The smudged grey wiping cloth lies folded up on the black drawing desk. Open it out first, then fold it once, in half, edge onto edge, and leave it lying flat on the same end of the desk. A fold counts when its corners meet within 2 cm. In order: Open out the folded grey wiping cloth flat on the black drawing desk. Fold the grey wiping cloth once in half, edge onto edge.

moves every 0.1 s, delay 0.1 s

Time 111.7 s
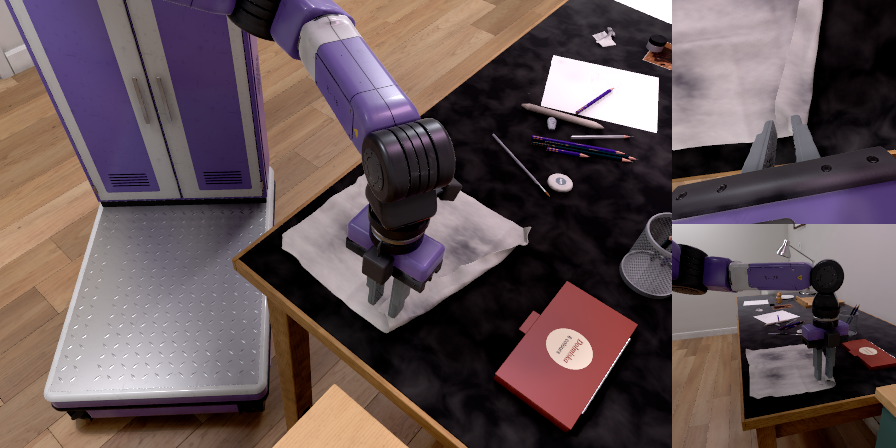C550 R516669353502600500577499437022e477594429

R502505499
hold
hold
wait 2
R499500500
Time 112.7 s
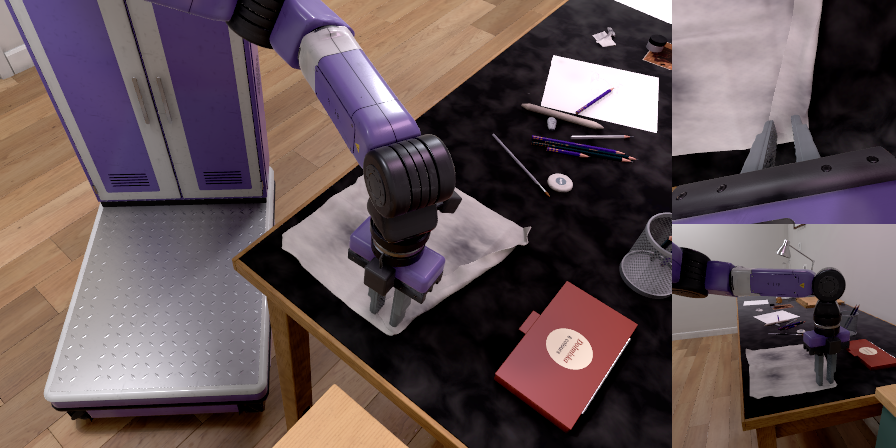C550 R517672352502600500577498437022e477596428

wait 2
R500501500500500500494
R500500499500500500490
R500500499
R500501499500500500495
R501501499
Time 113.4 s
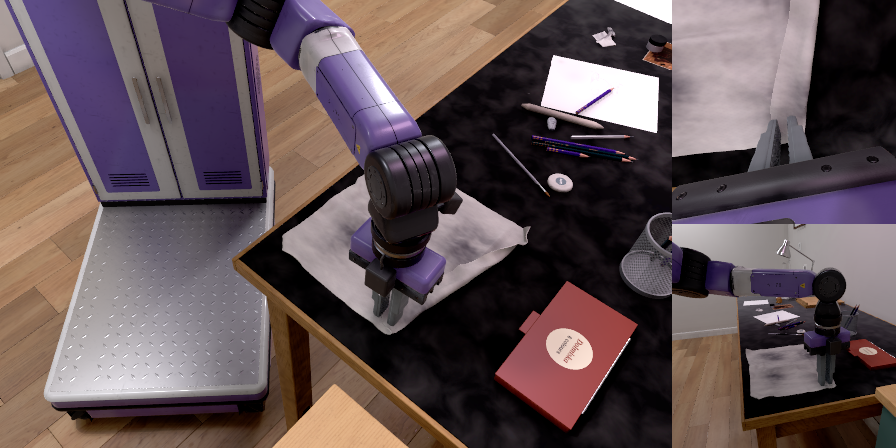C550 R517673352502600500577498437012e477596428

R501501499500500500495
R501501498
hold
R500501499
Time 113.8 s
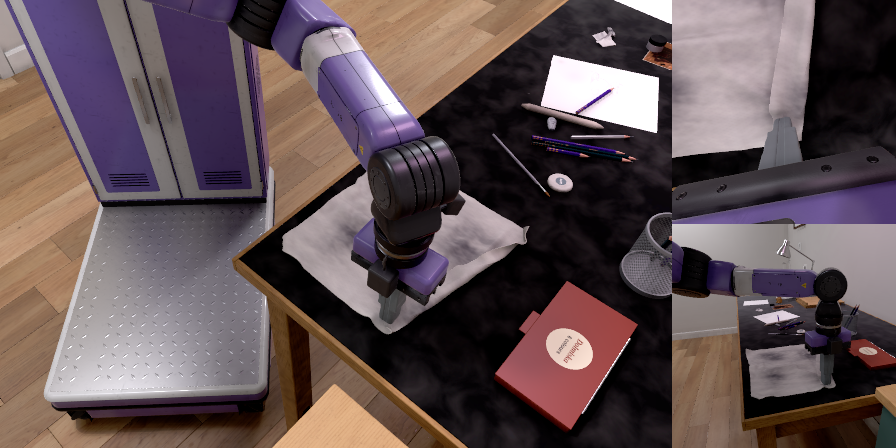C550 R518673352502600500577499437000e477595427

hold
hold
R499497500
R498492500500500500522
R498489500
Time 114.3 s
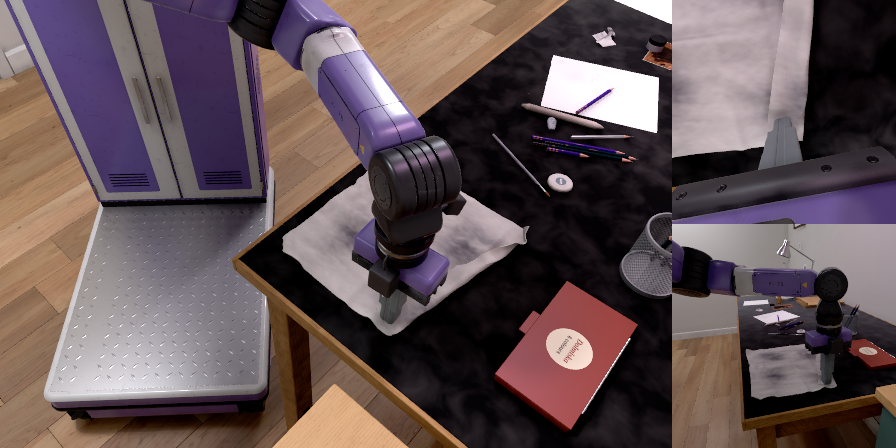C550 R518672352502600500577499437000e477595427

R498487501
R497487502
R497488503
R497492502
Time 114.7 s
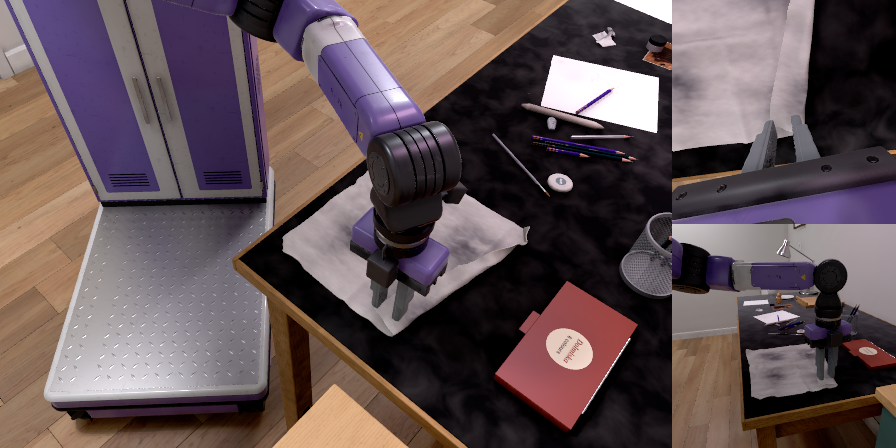C550 R517667352502600500577499437022e478593428

hold
R499498500
hold
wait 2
R500506501500505499500
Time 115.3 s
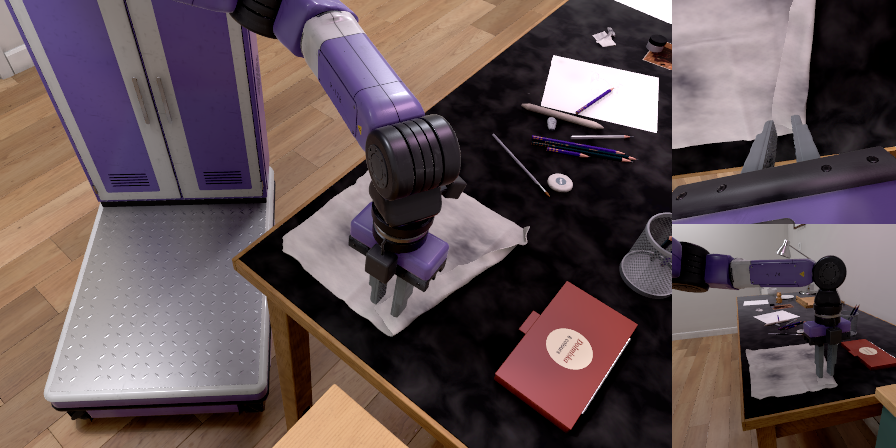C550 R517666352501600500577499437022e478592429

R500512502499508498500
R500513502499506498500
R500510501
R499505500
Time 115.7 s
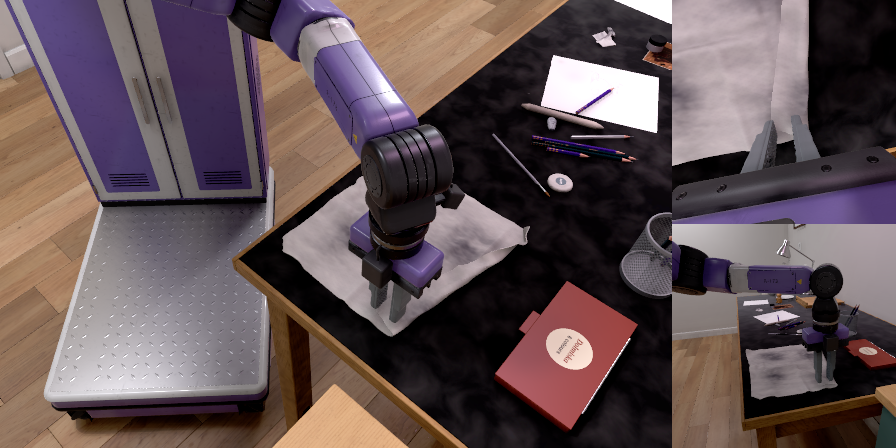C550 R517671353503600499572497430022e477594430

hold
R499499500
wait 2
R499500500
R499501500
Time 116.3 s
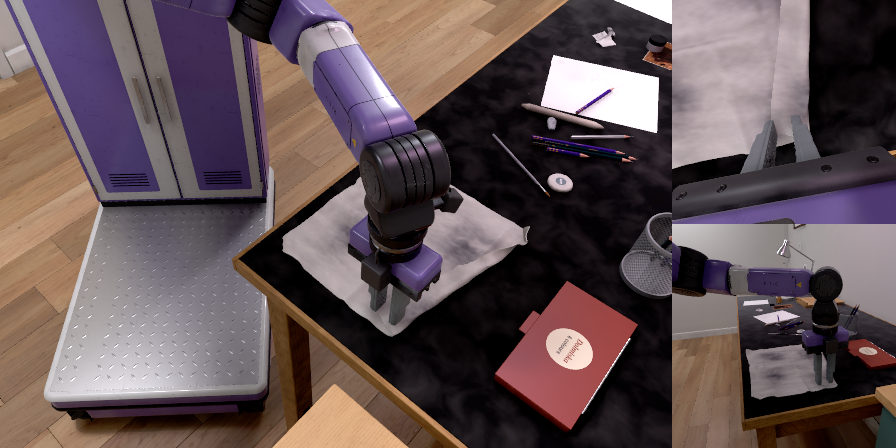C550 R517672353504600499572496431022e476595430

R499501500
R499501500
R499502500
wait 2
R500502500500500500494
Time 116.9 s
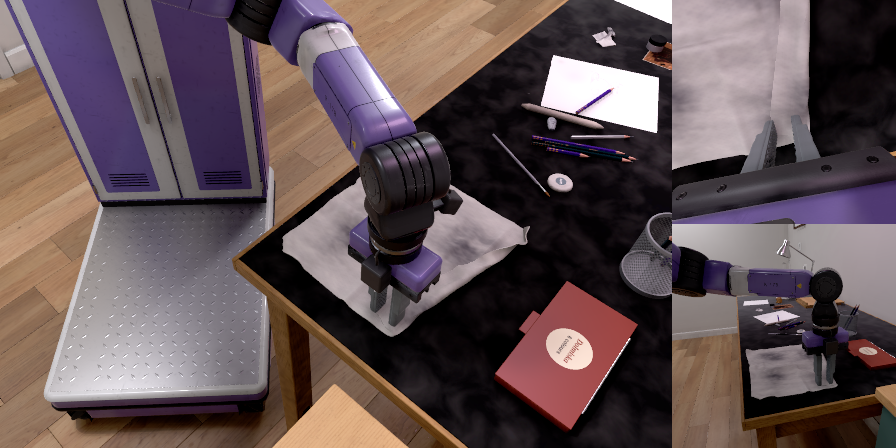C550 R517673353504600499572497431022e476595429

R501502499500500500490
R501501499
R500501499499500500492
R500501498
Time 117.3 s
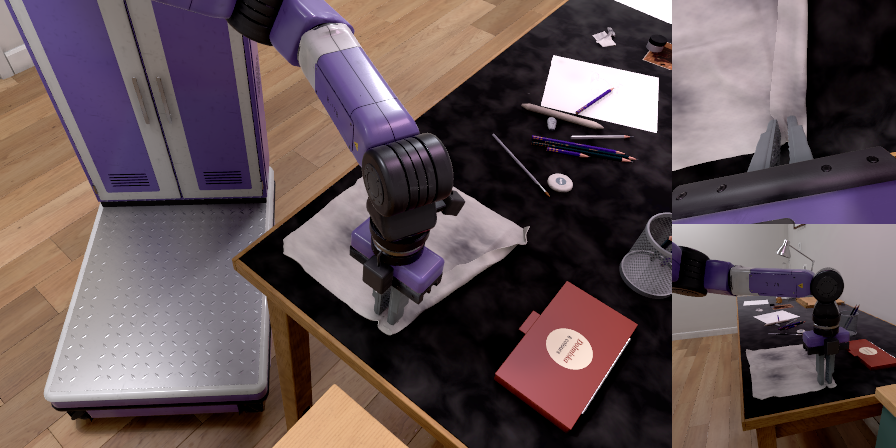C550 R517673353503600499572497431012e477595429

R501501498500500500495
hold
R500502499
R500502499
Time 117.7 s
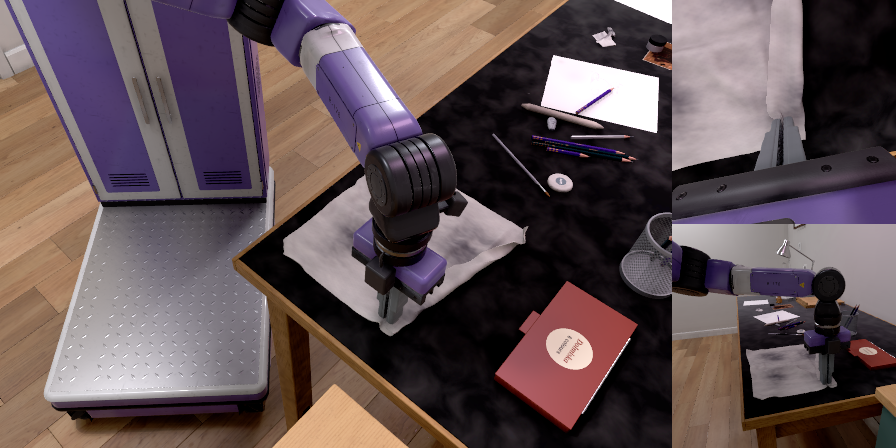C550 R518672352503600499572497431003e477595428

hold
hold
R500497499500502500500
R500491498501504500500
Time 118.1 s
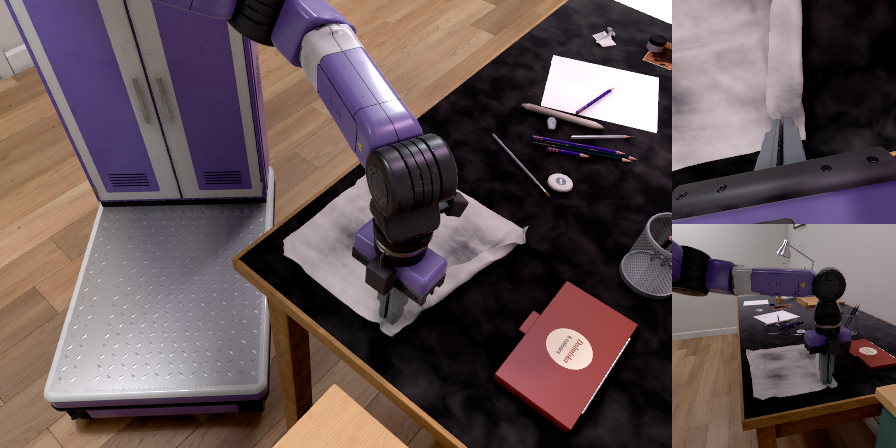C550 R518672352503600499572497431003e477595428

R501488497501506501500
R502485497500506501500
R502485496500506500500
R502486494500505500500
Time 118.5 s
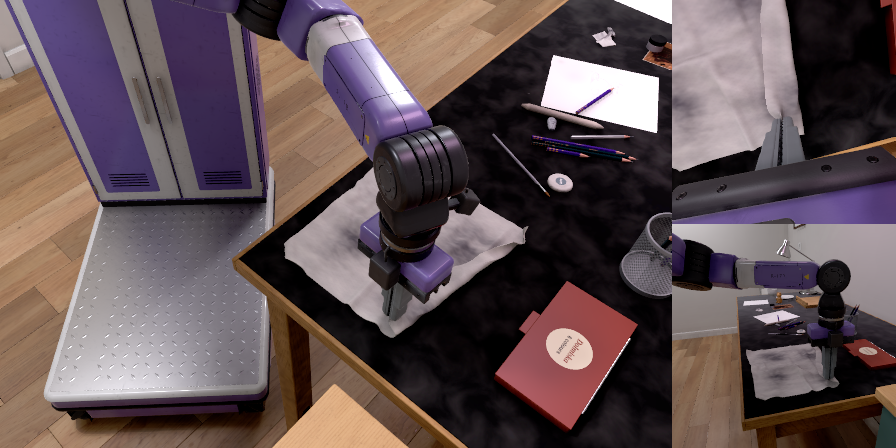C550 R519667351502600500566499425002e479591427

R501491495500503500500
hold
hold
hold
R503494495500503500500
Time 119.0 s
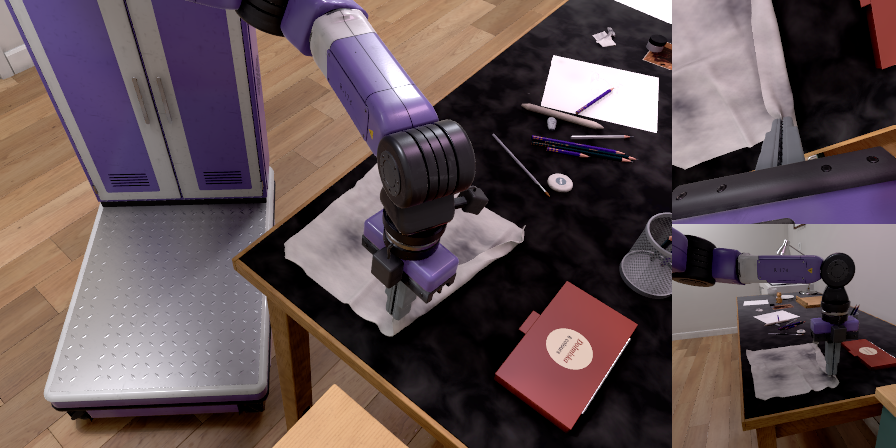C550 R519664349502600500563499422002e481589425

R507490490500506500500
R511494485500507500500
R512501482500508500500
R510508483500507500500
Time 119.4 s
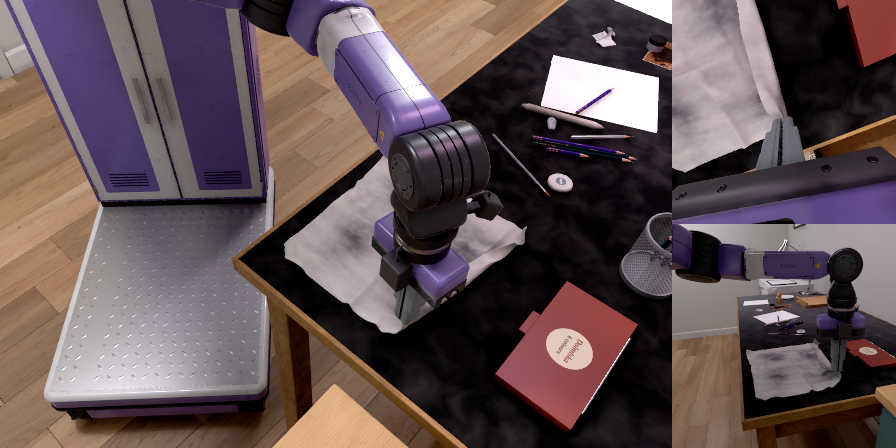C550 R522662345502600500557499418002e483587421

R508513486500505499500
R506515490499504499500
R505512494499503499500
R503506497500502499500
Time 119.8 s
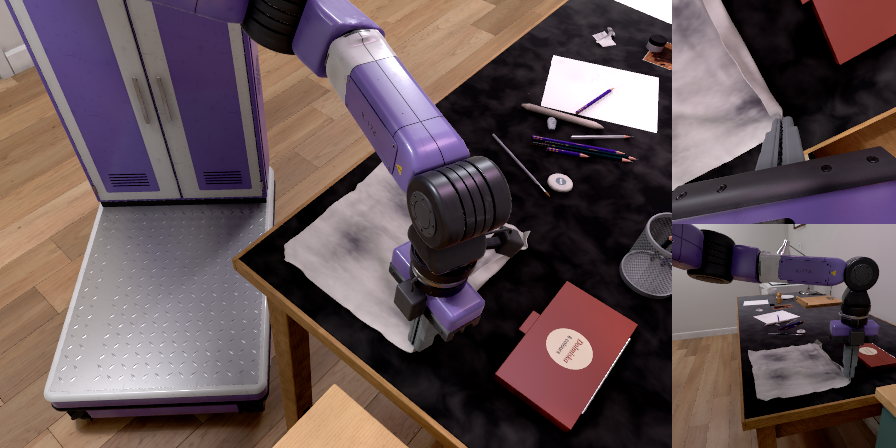C550 R526667339501600500550499414002e484588412

hold
hold
R499498501
hold
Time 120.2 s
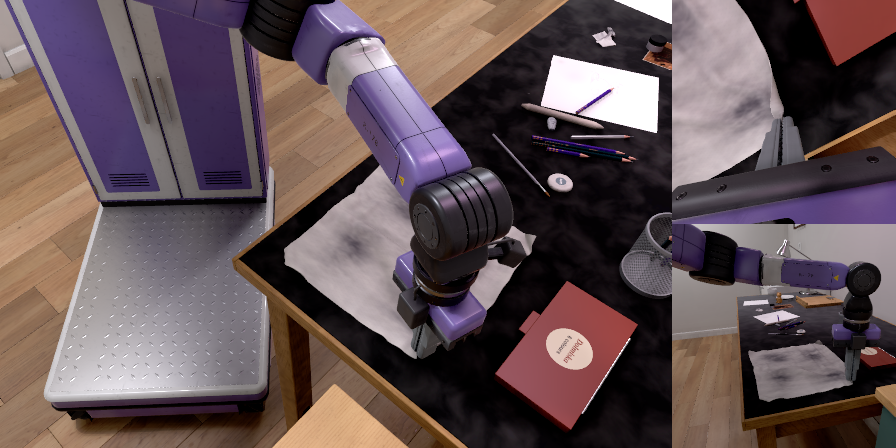C550 R527670338502600499548499412002e484588411

hold
R499499501500500500516
R498499502500500500532
R497499503
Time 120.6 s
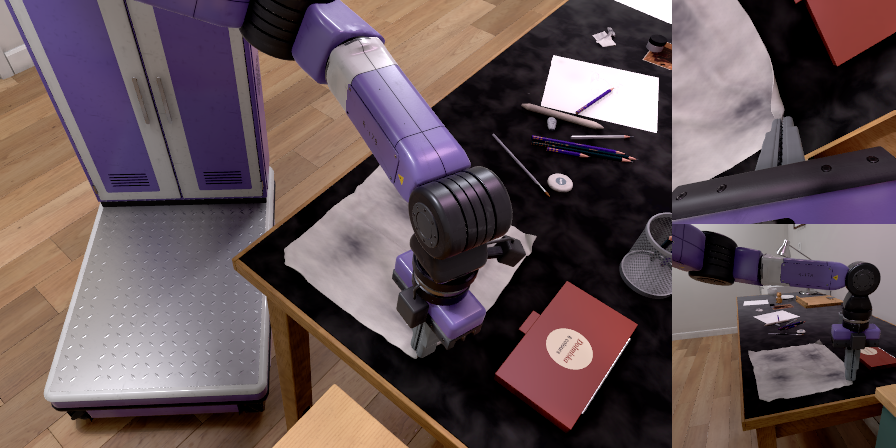C550 R527670338502600499548498412002e484588411

R496499504
hold
hold
hold
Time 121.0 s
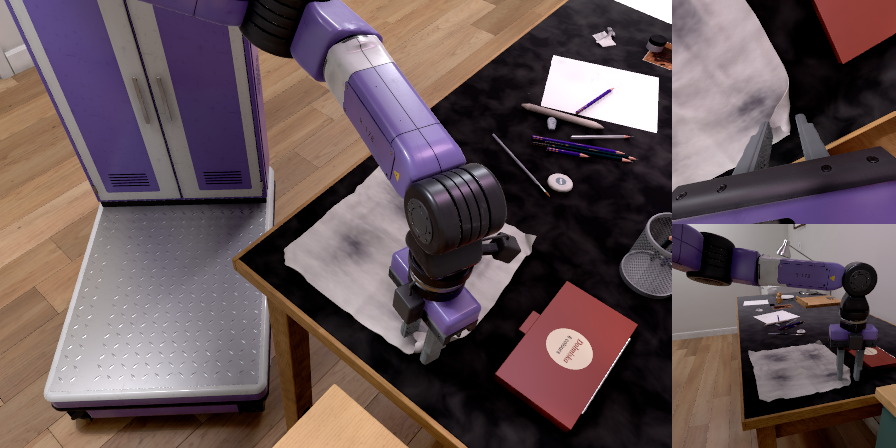C550 R526670339502600499548498412034e483589413

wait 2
R502499504
R504499509500501500500
R503499511500502500500
R501499510500503500500
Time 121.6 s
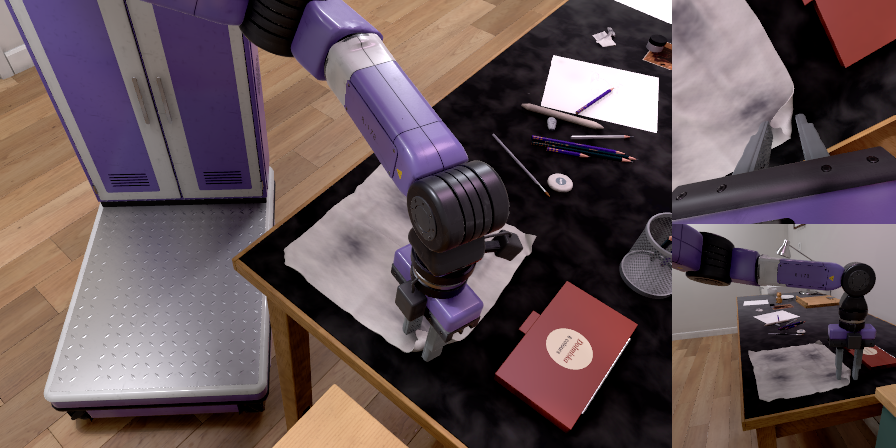C550 R527670341502600499548499412034e483588414

R499502508500504500500
R497504505500505500500
R498503499500505500500
R501501495500504500500
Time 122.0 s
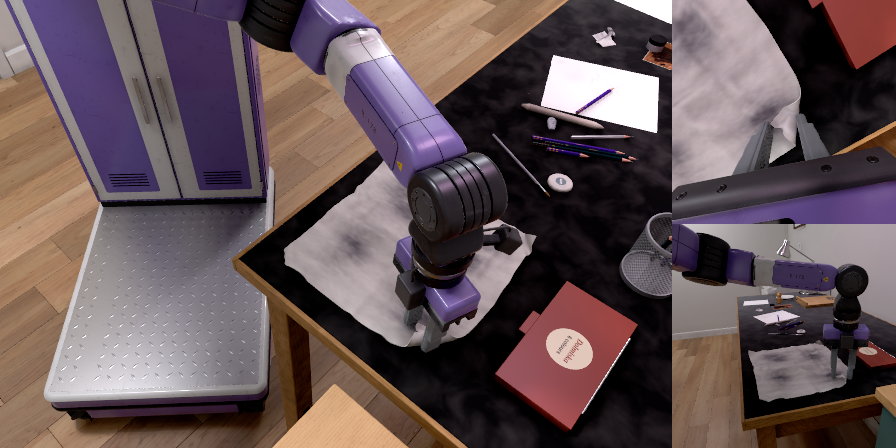C550 R527671344502600499542499409034e483589416

R502500492
R502499490
R502497490
R503495491
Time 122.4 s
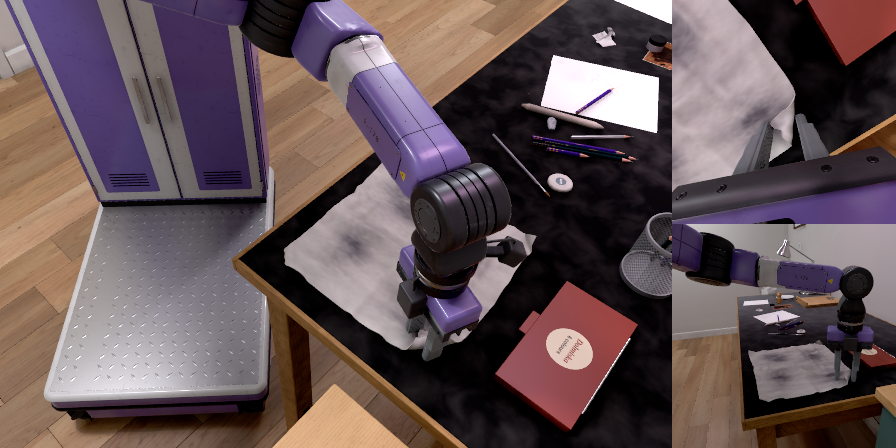C550 R528672341501600499539499408034e483589412

R503494490
R503493489
R503494488
R504496489
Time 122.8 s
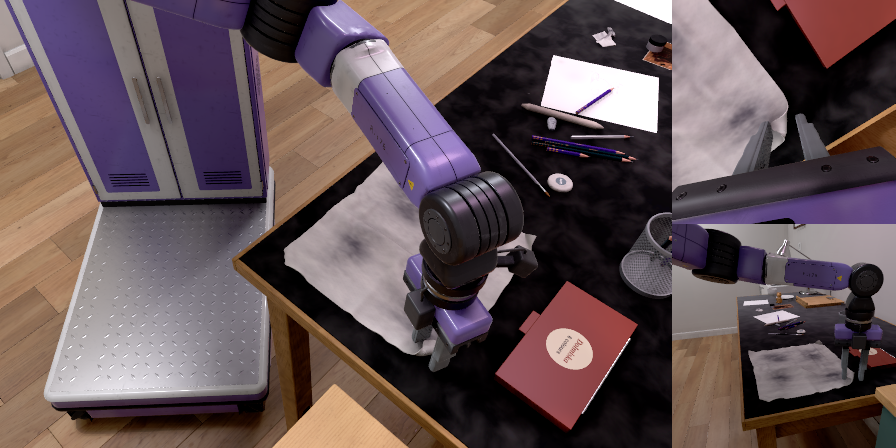C550 R529671337501600499539499408034e485587408

R504500488
R504503489
R503505490
R502505493
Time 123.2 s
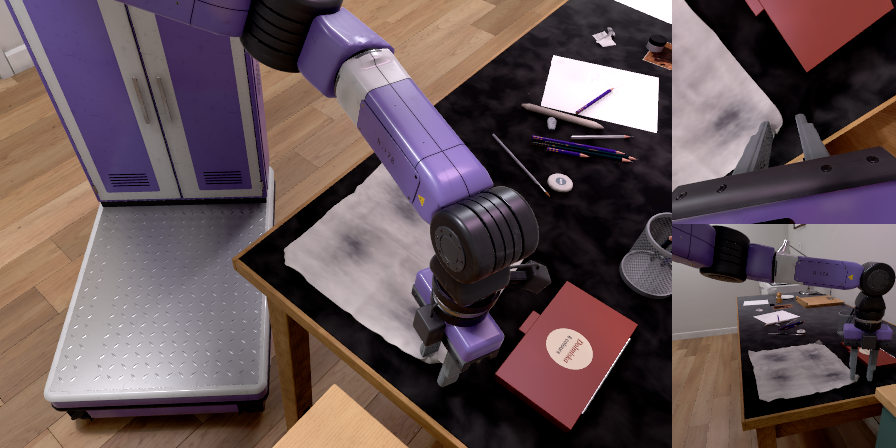C550 R532671331501600499539499408034e485586401

R501503496
R500499499
R499492499
R498485500
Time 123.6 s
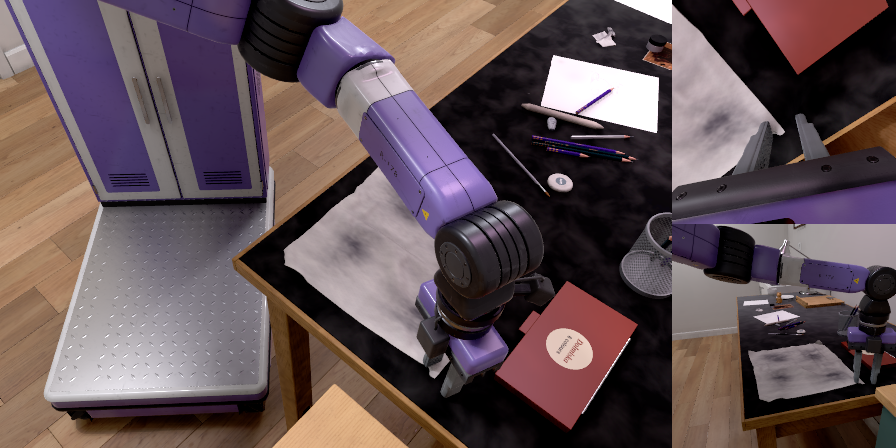C550 R532672329501600499539499408034e485587398

R496479504500497500500
R492476508500492500500
R483476514500488500500
R473480519500485500500
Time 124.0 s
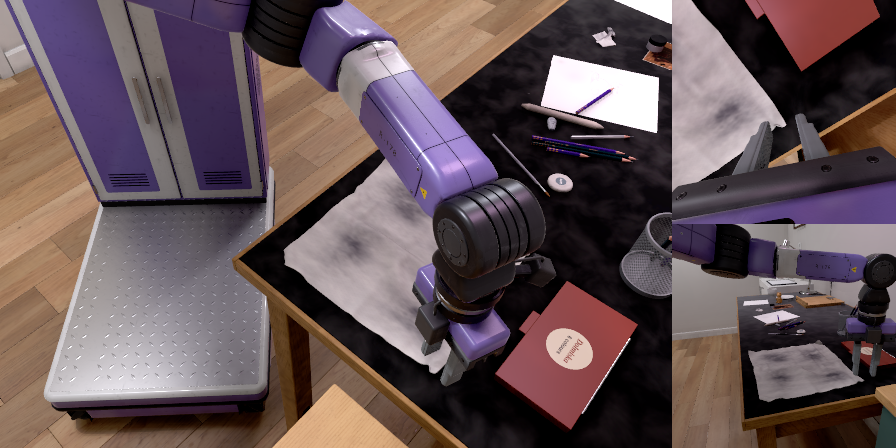C550 R531666330502600499542499409034e486584403

R468485524500483500500e492508539
R465489526500483501500
R467492526500482501500
R470495524500481501500
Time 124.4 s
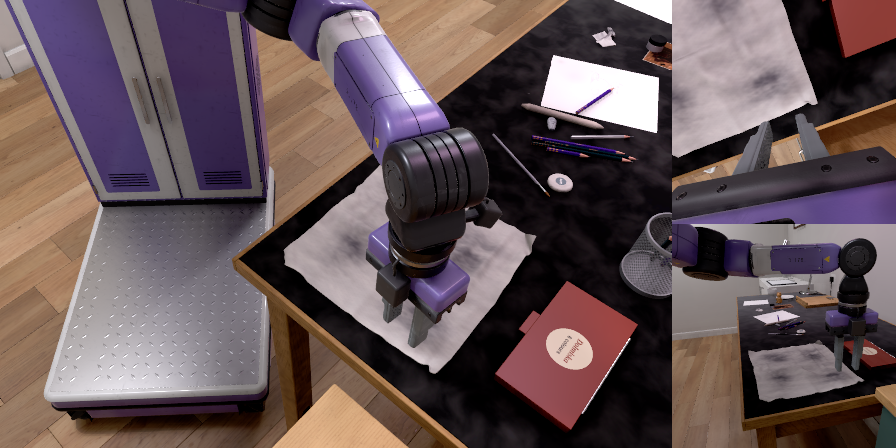C550 R518658340503600499564498423034e483586419

R471498523500481501500
R471498524500482501500
R471498527501482501500
R473499526501483501500
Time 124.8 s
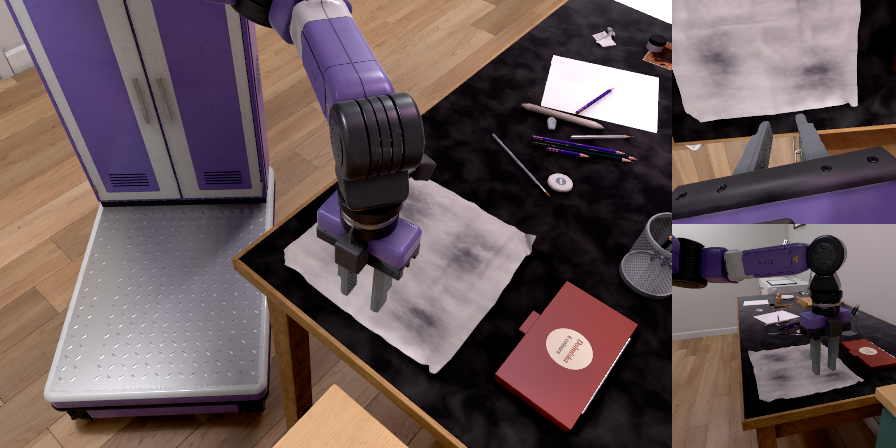C550 R506657351503600499583498445034e477591433

R483499516500489501500
hold
hold
R499499500
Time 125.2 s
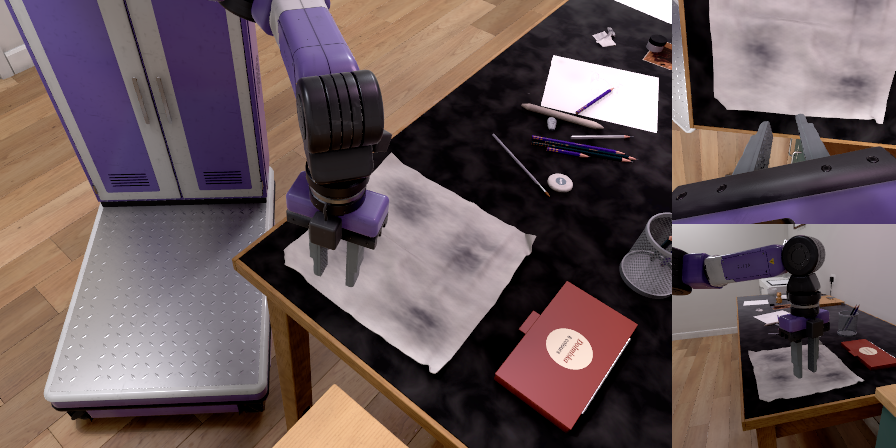C550 R499656358502600500591498459034e472594440

R499499501500499500490
R497499504500492500500
R496499506500485500500
R496499507500482500500
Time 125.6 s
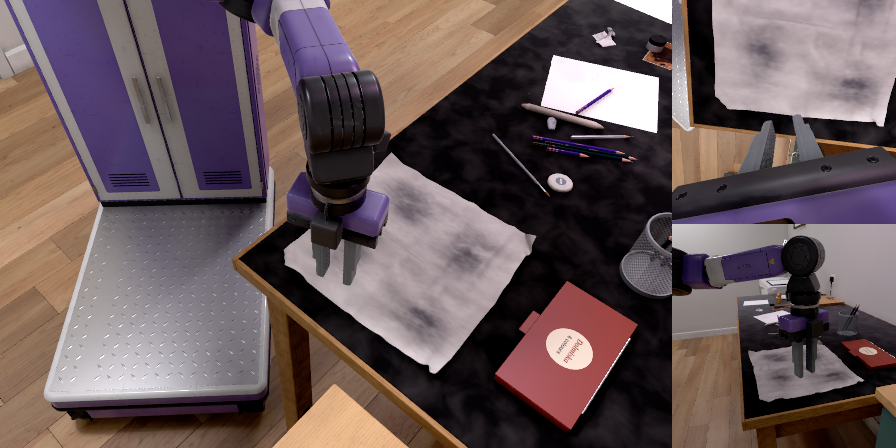C550 R499657359502600500593499464024e472595440

R496500507500481500500
R495500508501481500500
R494500508501482500500e495502506
R494501507500482500500e497496509
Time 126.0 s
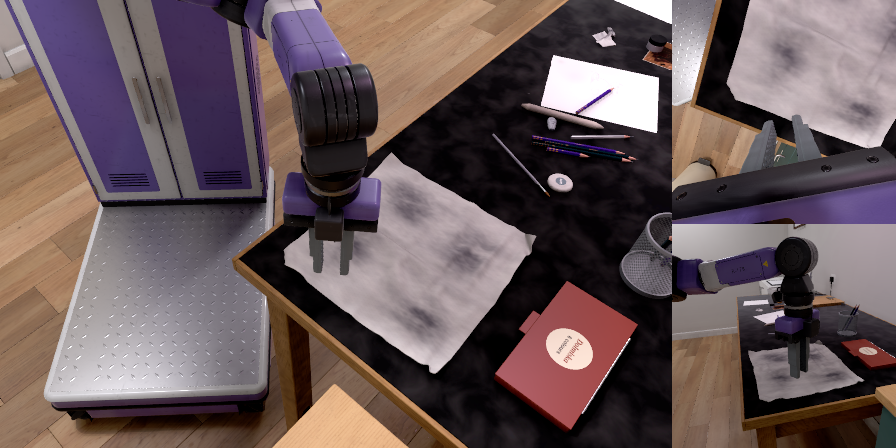C550 R498657362501600501600499492024e469598443

R495501507500481500500e496499508
R495501507500481500500
R496502508500481500500
R496502507500482500500e497497508
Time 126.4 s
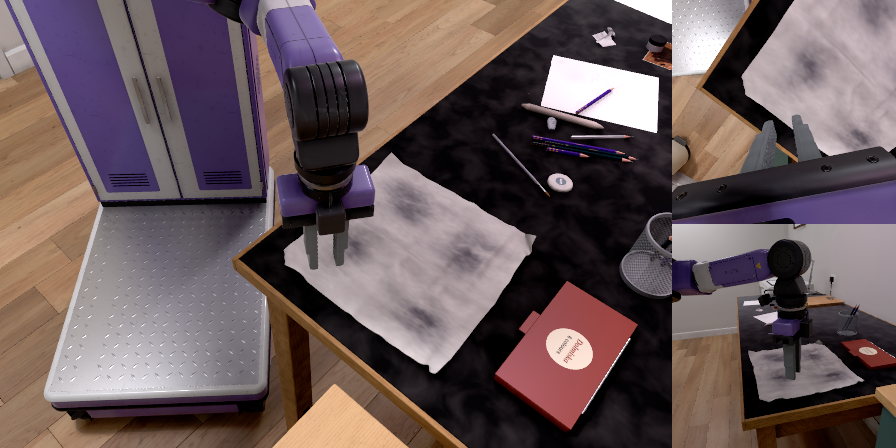C550 R496658365501600501598499520024e467599446

R495501507500482500500e499492509
R494500507500481500500
R493500507500481500500
R494501508500481500500e493504506
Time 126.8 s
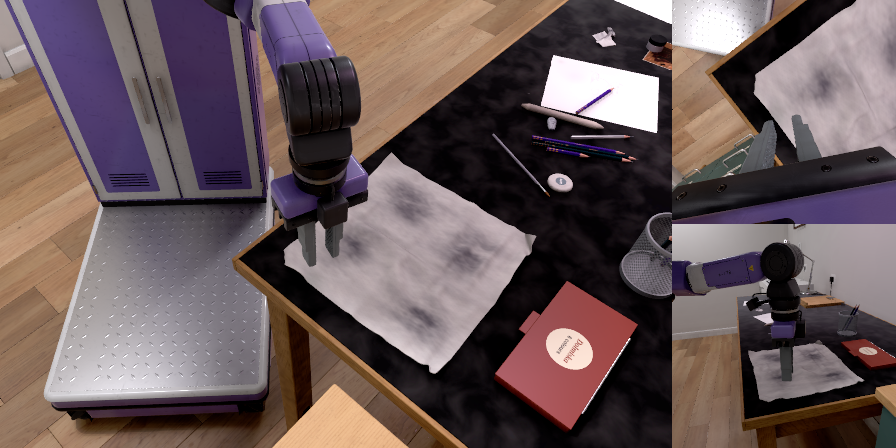C550 R494659369501600501588499547024e464598449

R495502508500482500500e497494509
R495502508500482500500e496496508
R495503508500481500500e492505506
R495504507500481500500
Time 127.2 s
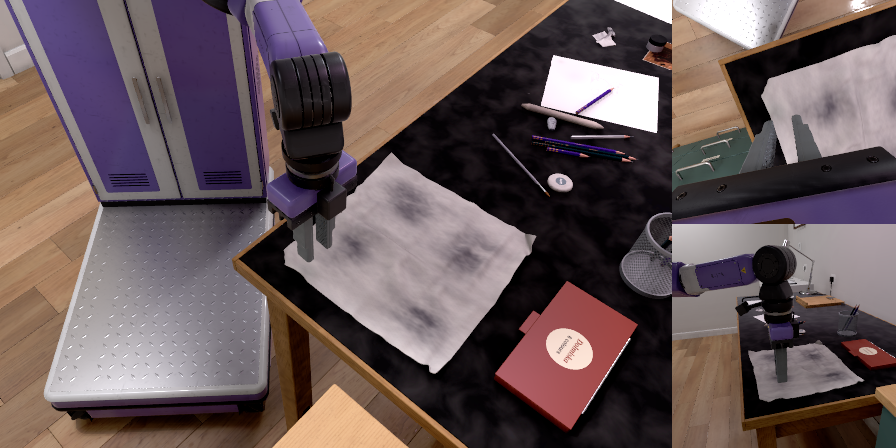C550 R492660372500600502571498570024e462599452

R495505506500482500500
R496505506500482500500e496499506
R496505506500481500500e498494507
R496506507500481500500
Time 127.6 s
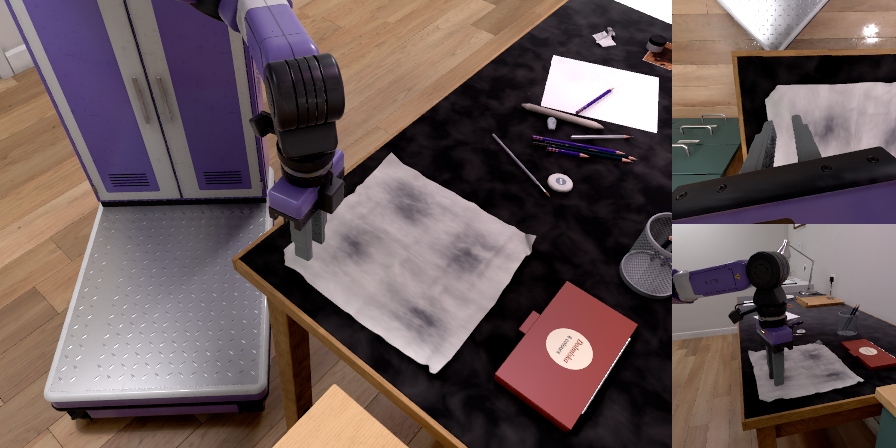C550 R491663375500600501549499587024e458601454

R496507507500482500500
R497510506500482500500
R498513505500483500500
R498514503500489500500
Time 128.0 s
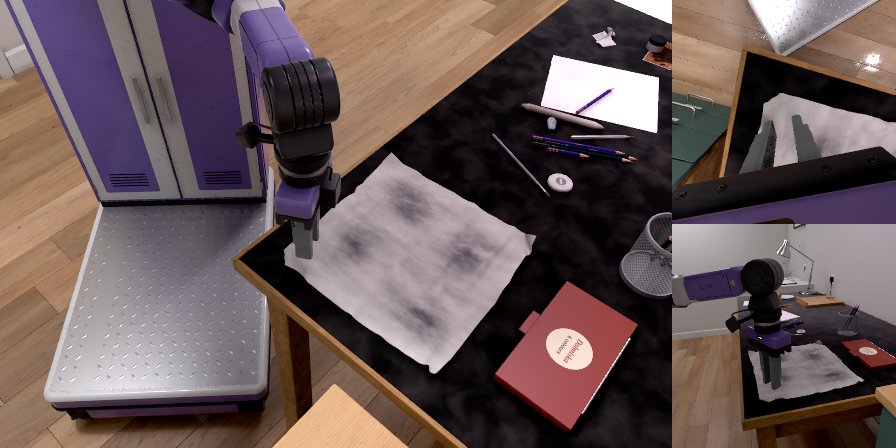C550 R489667378499600501522499598024e454605456

R499512502
R499507501
hold
hold
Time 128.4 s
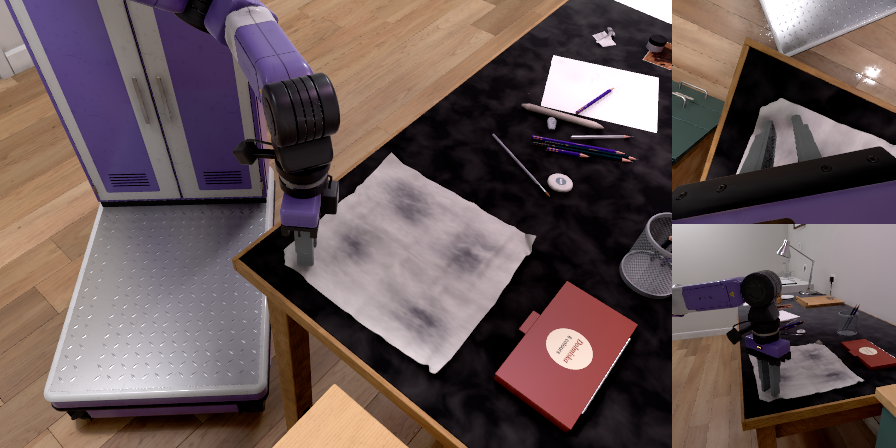C550 R489672379499600501512499599024e451608456

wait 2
R500500500
R500501500
R499501500
R499501500
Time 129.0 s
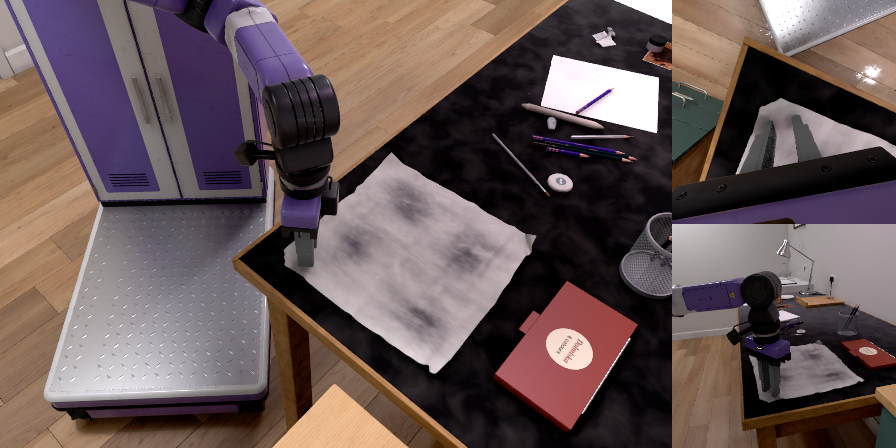C550 R489673379499600501513499599024e451608456

R499501500
R499502500
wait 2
R500502500500500500494
R500502500500500500490
R501502500500500500490
R501502500500500500492
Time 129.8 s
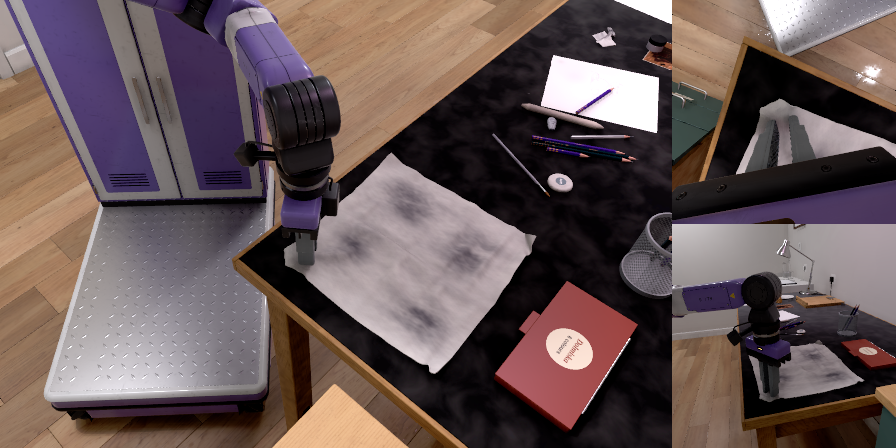C550 R489673379499600501513499599016e451608456

R501502500
R502502500500500500495
R502502500
R502502500
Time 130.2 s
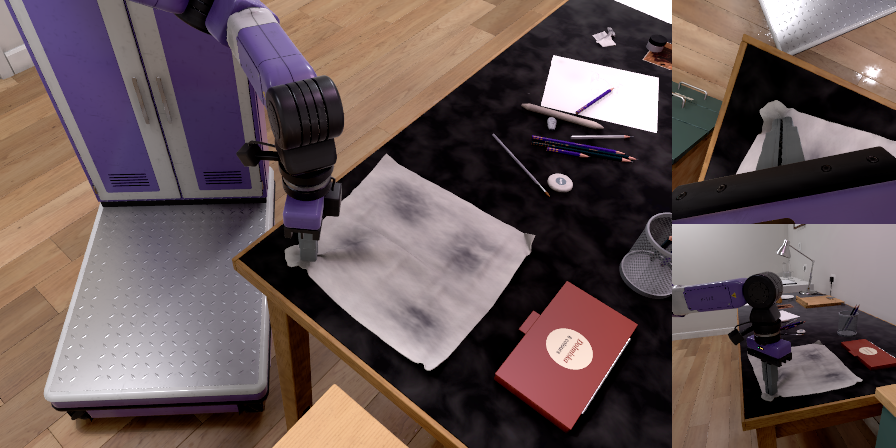C550 R490673379499600501513499599001e452608455

hold
hold
hold
R500498500500500503500
R499494500500500508500
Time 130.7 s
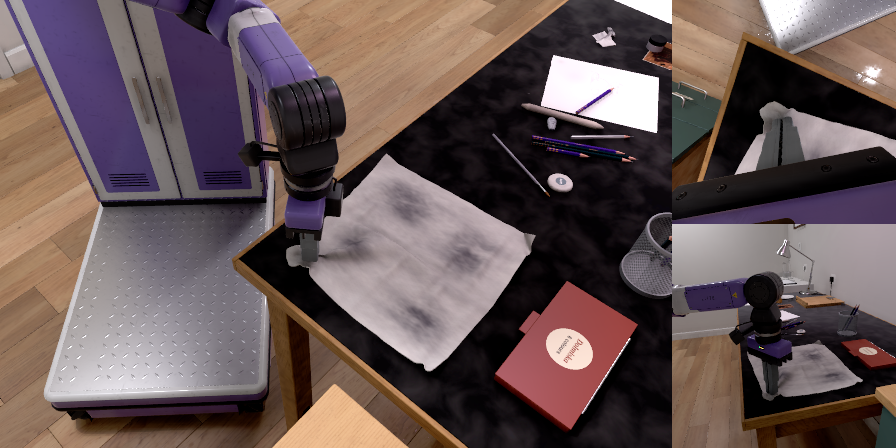C550 R490673379498600501513499599001e452608455

R497490500499500511500e515487497
R496488500499500512500e519479498
R495488500500500513500e517483495
R495489499500500513500
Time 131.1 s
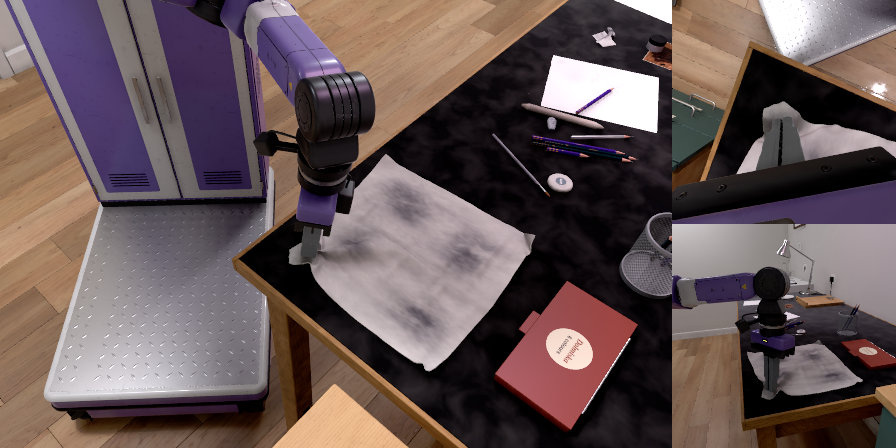C550 R490670379484599501513501599001e458603454

R496493500499500508500
R498497500
hold
hold
